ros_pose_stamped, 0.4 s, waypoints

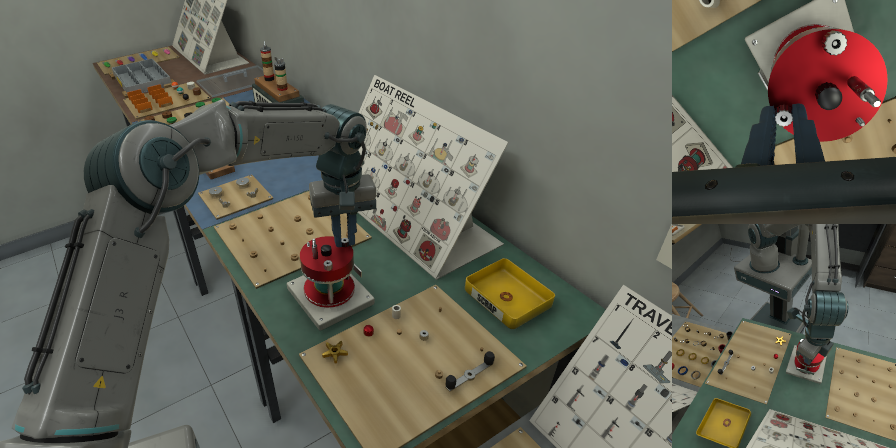R 495 455 123, -1 0 -100, -99 15 1, 14. Camera 266 -257 731, 23 76 -61, 94 -33 -5
pose: {position: {x: 0.4946, y: 0.4555, z: 0.1233}, orientation: {x: 0.651, y: -0.759, z: -0.002, w: 0.003}}
gripper: {position: 0.0141}

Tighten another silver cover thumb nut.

pose: {position: {x: 0.4953, y: 0.4551, z: 0.1241}, orientation: {x: 0.651, y: -0.759, z: -0.002, w: 0.003}}
gripper: {position: 0.0251}
